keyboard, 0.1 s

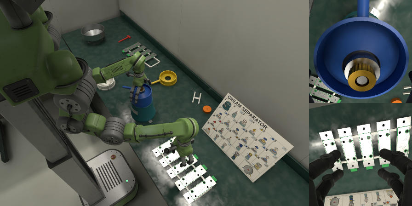R 107 906 416, 0 100 0, -42 0 91, 60, tips 18 -38 147, 18 38 147, -18 38 147, -18 -38 147. L -107 925 860, 0 100 0, 47 0 88, 126, tips 19 89 137, 18 -89 137, -18 -89 137, -18 89 137. Base. Camera 1919, -2 77 64, 100 2 0

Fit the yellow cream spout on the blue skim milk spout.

R> x1 L> r4
